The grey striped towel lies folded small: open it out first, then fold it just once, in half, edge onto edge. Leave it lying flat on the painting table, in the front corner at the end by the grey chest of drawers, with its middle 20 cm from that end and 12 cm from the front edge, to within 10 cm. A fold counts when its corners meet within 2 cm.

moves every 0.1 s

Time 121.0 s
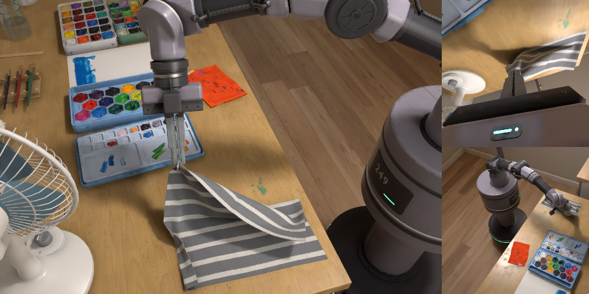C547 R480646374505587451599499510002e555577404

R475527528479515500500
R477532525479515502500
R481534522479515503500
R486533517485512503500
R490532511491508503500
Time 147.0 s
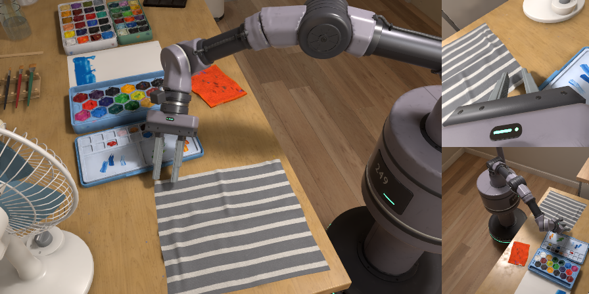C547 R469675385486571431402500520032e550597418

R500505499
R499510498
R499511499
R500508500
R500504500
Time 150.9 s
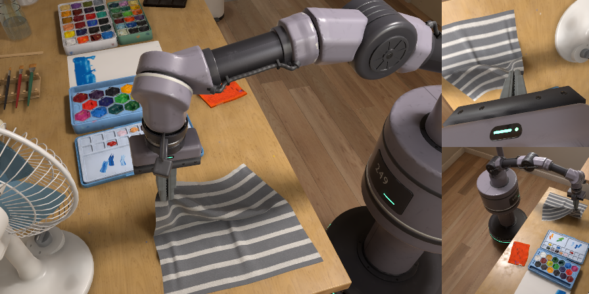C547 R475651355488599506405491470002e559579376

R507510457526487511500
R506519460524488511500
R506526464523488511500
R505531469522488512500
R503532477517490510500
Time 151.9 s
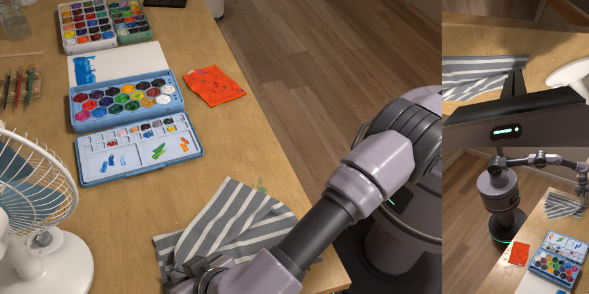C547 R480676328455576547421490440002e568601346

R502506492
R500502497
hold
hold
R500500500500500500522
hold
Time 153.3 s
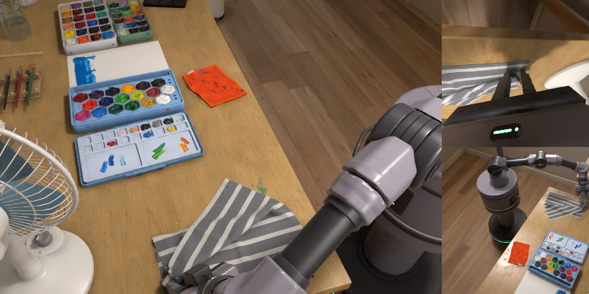C547 R480678326454576546421489439024e569603345

R509472499499503500500
R510475507494515499500
R509486517488527498500
R509493525486533497500
R511495528486534496500
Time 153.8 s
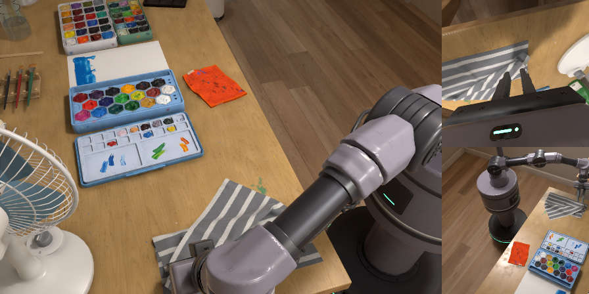C547 R485667332471584546406483471024e567598349

R510496529486534496500
R510495529486534497500
R511496529485534497500
R511498529485534496500
R510499528485534496500
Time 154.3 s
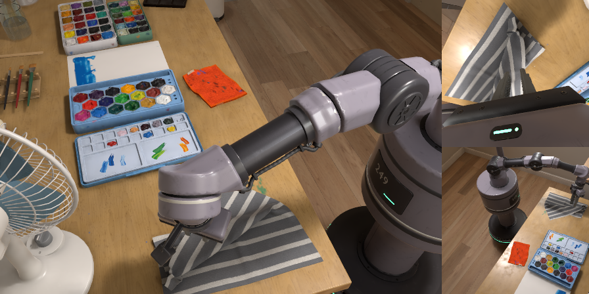C547 R490666348501596529408490537024e560590364

R510499527486534496500
R510500527492535494500
R509503526498535492500
R509506525500535491500
R510506525501536490500
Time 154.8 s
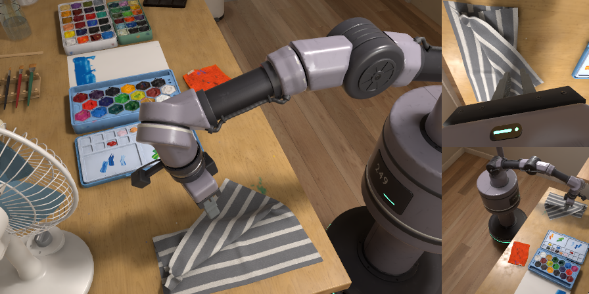C547 R495667362524597509451504587024e554587378

R510507525502535490500
R509509524502535490500
R510508524501535491500
R510509524501535491500
R510508524502535490500
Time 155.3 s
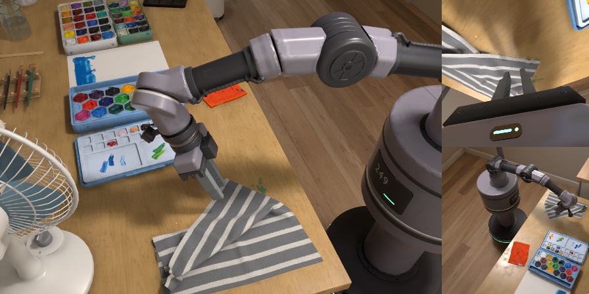C547 R501671375540591489518504598024e550592392

R508508522501532491500
R505505513500519495500
R502501504
hold
R500500500500500500500
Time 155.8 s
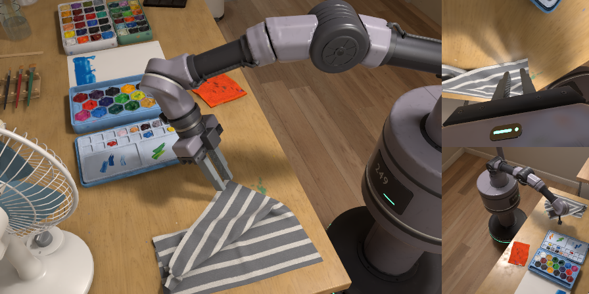C547 R503673381543587477548500588024e550591399

R500500500
R500500501
R502505503
R503510506
R504511508
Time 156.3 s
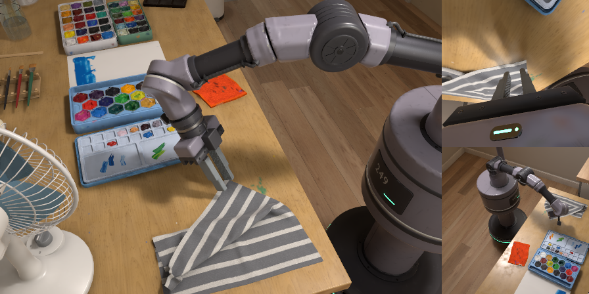C547 R504676383543587476548500588024e550591400

R504509507
R503509505
R501509504
R501506502
hold
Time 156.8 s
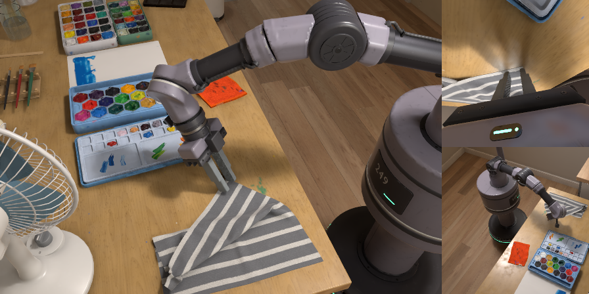C547 R505680385543587476548501588024e550591402

hold
R499502499501500500492
R499502498501500500490
R498502497500500500490
R498502496500500500490
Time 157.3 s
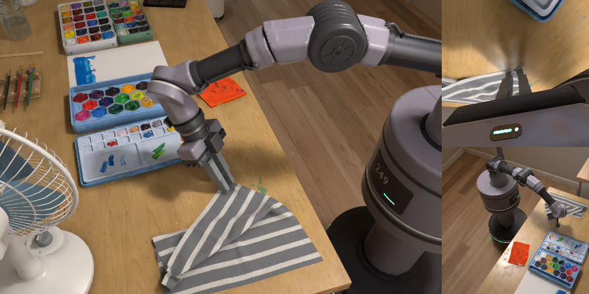C547 R504680384543587477548500588014e550592401

R498502496500500500493
R498502496500500500493
R499502496500499500493
R499502496500499500495
hold
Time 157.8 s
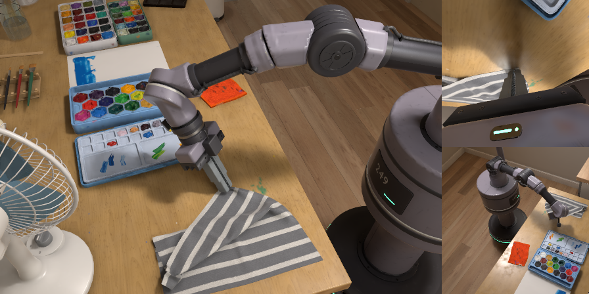C547 R504680383543587477547499588005e549594400

hold
hold
hold
hold
hold
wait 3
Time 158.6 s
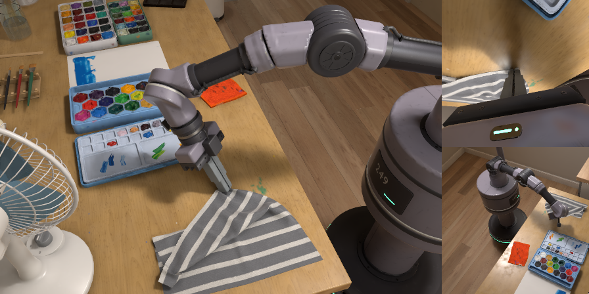C547 R504680383543587477547500588002e549594400

R500491495503504507500
R501480490507508513500
R505470487512510518500
R507467485515512521500
R513466481518514522500
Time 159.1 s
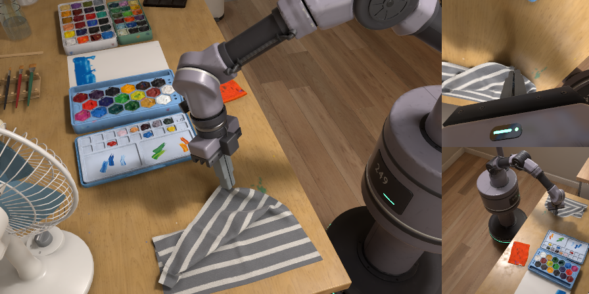C547 R505669377516598488561500580002e564563394

R518468477521514522500
R522474473522514521500
R525481471521513519500
R527489469521513516500
R528496468521513515500
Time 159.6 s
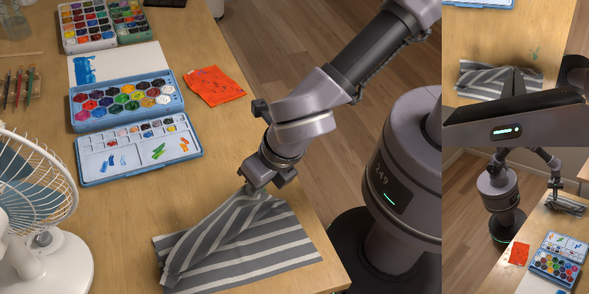C547 R517656364482596523578500563002e588545376

R528503468522513514500
R528509469524513514500
R526517472525513513500
R524523475526513512500
R522528481524512510500
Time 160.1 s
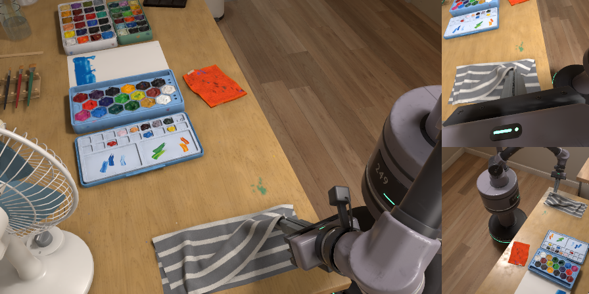C547 R533662346471566569592500539002e590564346

R520531487519510507500
R517529493511506504500
R514525497
R510520496501500500500
R506515493
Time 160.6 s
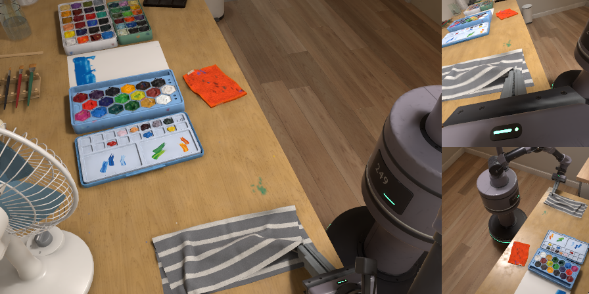C547 R542676341473550583595500530002e590586333

R503509495
hold
hold
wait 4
R500500500500500500522
hold
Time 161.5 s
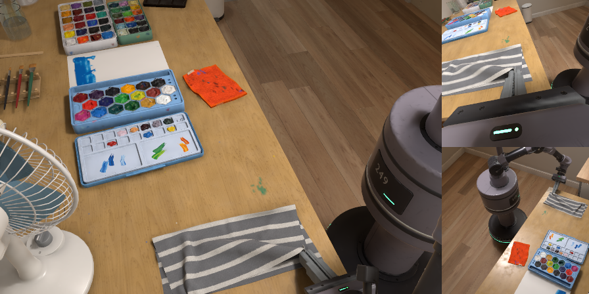C547 R542678340474550583595500530002e590587332

hold
hold
hold
hold
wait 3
R503487490
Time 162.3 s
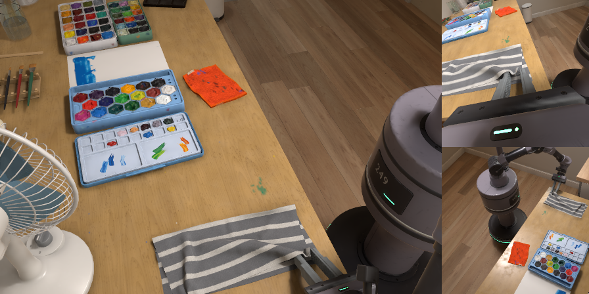C547 R542678340474550583595500530024e590587332

R506475482498500499494
R505475490489500496500
R500480503479501493486
R497485513471501491500
R497490515467500489500
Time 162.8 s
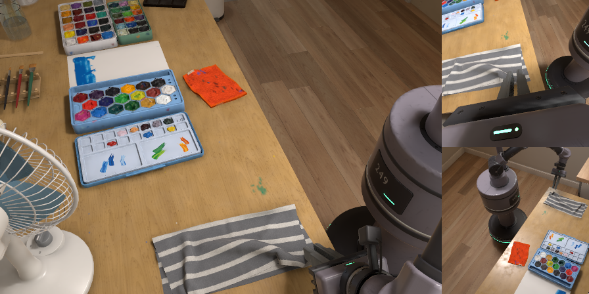C547 R544667337478569569595500531010e592565343

R499497513465501488500
R500505509464501488500
R502515502464501488500
R503520497467501489503
R500513497480500494503
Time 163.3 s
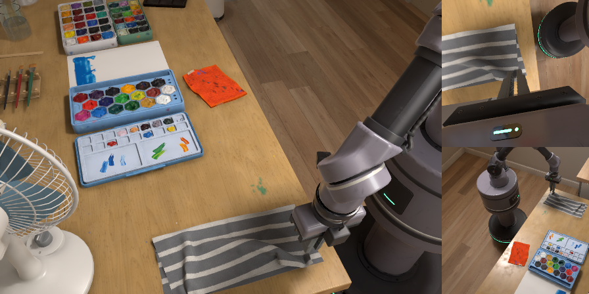C547 R544672341499600507595499530010e590546370

R499504499492500499503
R500501499498500500503
R500500500500500499503
R500500500500500499503
R500500500500500500503
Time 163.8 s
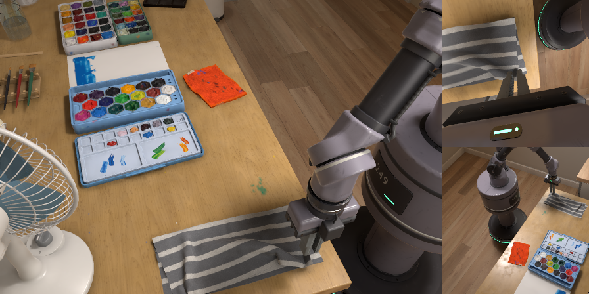C547 R544672341500600500595500530013e589546372

R500501500500500500495
hold
R500500500
hold
hold
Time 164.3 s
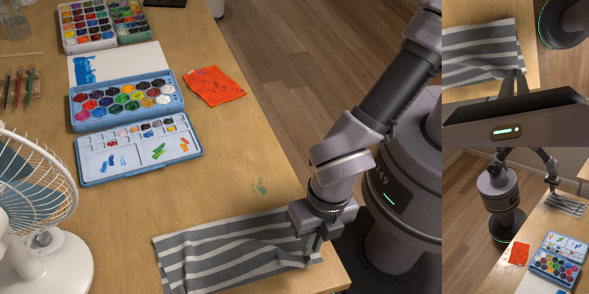C547 R544673341500600500595500530005e589546371

hold
hold
R493505496500500500511
R488509492500500500519
R490511492
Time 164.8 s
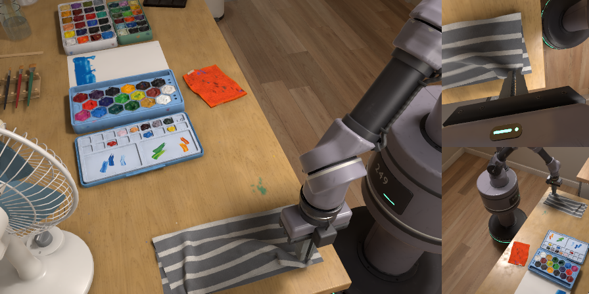C547 R541675339500600500595500530006e586549370

R495509494
R501508497
R507509500
R508509501
R505509501
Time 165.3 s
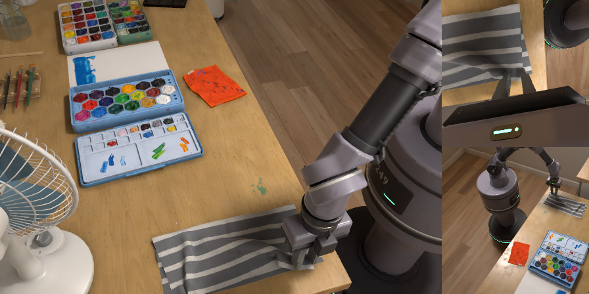C547 R542680338500600500595500530025e585551367

R502506501
hold
hold
R498500498
R496499497
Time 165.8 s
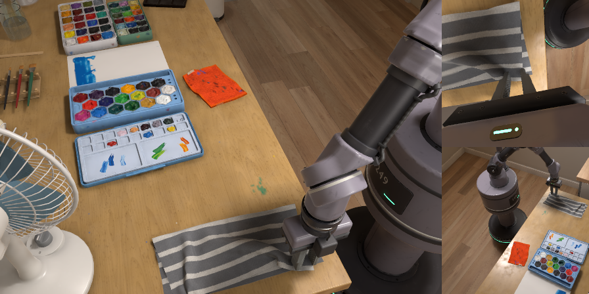C547 R542681337500600500595500530025e584552367

R495501497
R496502498
R497502498
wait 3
R500501500500500500492
hold
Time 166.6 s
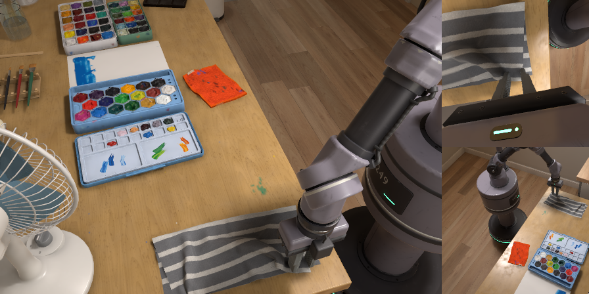C547 R540681337500600500595500530024e583553367

hold
hold
hold
hold
R500501500500500500494
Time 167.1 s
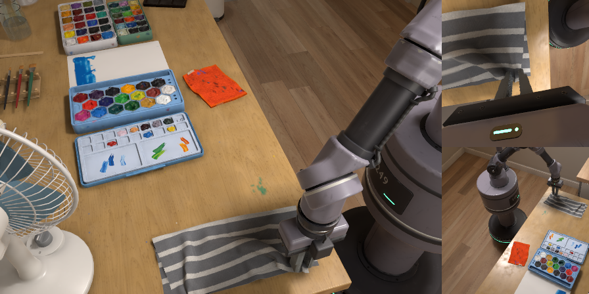C547 R540681337500600500595500530011e583553367

hold
hold
hold
R500501500500500500497
R500501500500500500504
hold
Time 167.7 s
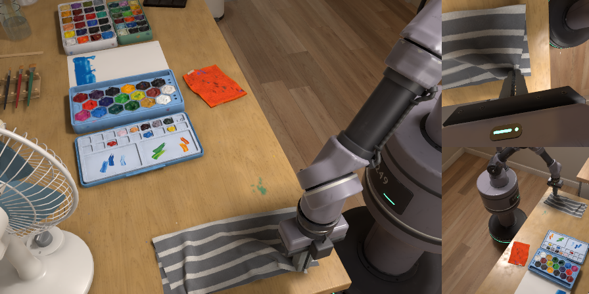C547 R540681337500600500595500530005e583553367

hold
R501501500500500500490
hold
hold
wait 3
R503495502
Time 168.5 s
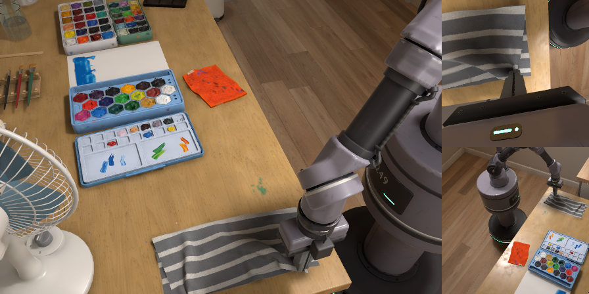C547 R541681337500600500595500530002e584553367

R505490504
R507493505
R509500506
R506505504
R503508503
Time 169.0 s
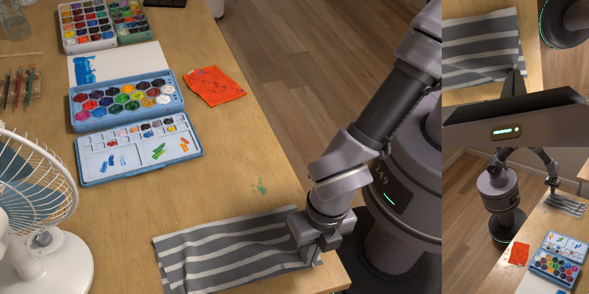C547 R544680339500600500595500530002e586550368

R501506501
hold
hold
R500501500
R500501500500500500522
hold
